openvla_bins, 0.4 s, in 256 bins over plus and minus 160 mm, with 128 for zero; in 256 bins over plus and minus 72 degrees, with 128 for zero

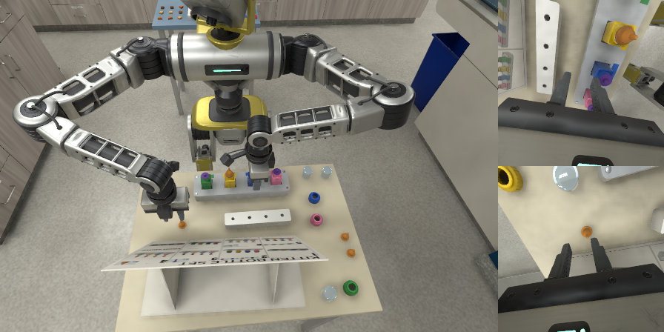R -215 144 766, -2 59 81, 100 -6 7, 34. L 20 43 792, -3 59 81, -9 -81 59, 34. Base. Camera 1614, 2 -59 -81

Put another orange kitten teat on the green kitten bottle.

137 132 134 128 128 128 78 198 165 120 128 128 128 80 128 128 128
